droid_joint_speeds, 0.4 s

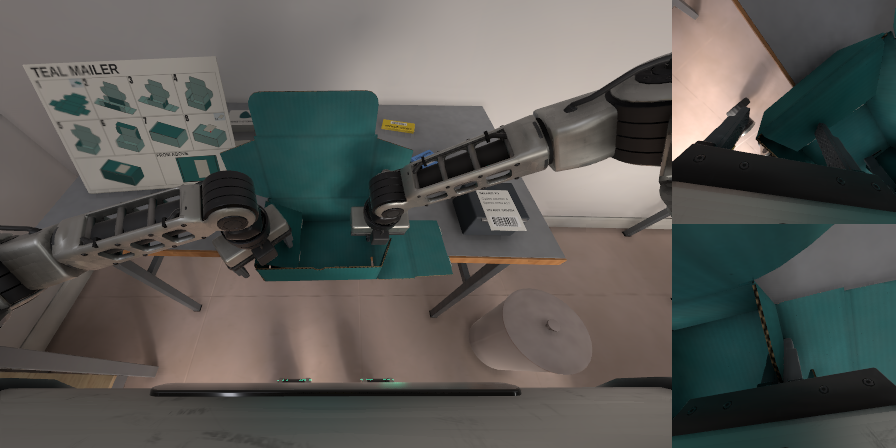R joints 87 22 -125 103 62 -55 93, 414 -86 17, 22 0 -98, 2 -100 0, 2. L joints 45 42 -70 126 48 -98 114, 333 139 73, 13 4 -99, 63 -78 5, 92. Torso joints 459. Base. Head 0 56. Camera 110 0 519, 56 0 -83, 0 -100 0

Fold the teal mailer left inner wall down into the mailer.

[0.00, 0.00, 0.00, 0.00, 0.00, 0.00, 0.00, 1.00, 0.10, 0.07, -0.12, -0.01, -0.07, 0.13, -0.63, 0.23, 0.000, 0.000, 0.000, 0.000, 0.00, 0.00]
